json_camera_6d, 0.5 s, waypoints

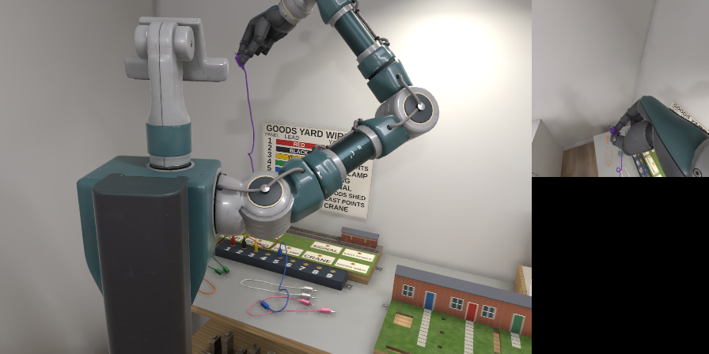R -53 -269 926, -52 85 9, -43 -36 83, 1, tips 17 34 125, 16 56 125, 6 45 63, -10 43 56, -22 42 51. Camera 675, 2 -95 -30
{"arm": {"position": [-0.053, -0.269, 0.926], "rotation": [-0.736, -0.392, -0.552, -0.431, -0.358, 0.828], "gripper": 0.001, "thumb": [0.017, 0.034, 0.125], "index": [0.016, 0.056, 0.125], "middle": [0.006, 0.045, 0.063], "ring": [-0.010, 0.043, 0.056], "little": [-0.022, 0.042, 0.051]}}

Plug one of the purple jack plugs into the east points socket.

{"arm": {"position": [-0.036, -0.265, 0.917], "rotation": [-0.726, -0.376, -0.576, -0.462, -0.353, 0.813], "gripper": 0.000, "thumb": [0.018, 0.048, 0.121], "index": [0.018, 0.044, 0.120], "middle": [0.006, 0.045, 0.063], "ring": [-0.010, 0.044, 0.055], "little": [-0.022, 0.042, 0.051]}}
